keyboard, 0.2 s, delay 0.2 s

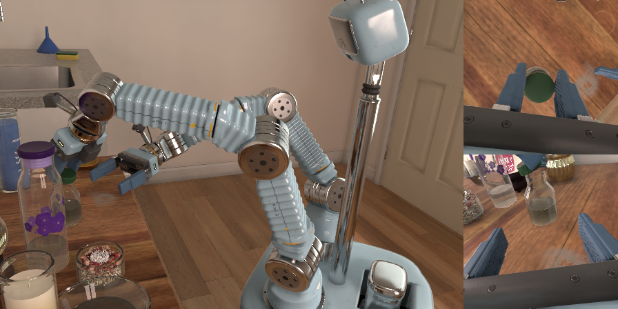R -268 463 945, -58 17 -80, -81 0 59, 94. L -338 395 852, -50 82 29, 51 0 86, 39. Camera 1303, 2 37 93, 100 -6 0

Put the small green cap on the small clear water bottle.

L> a3 f1 w2 x9
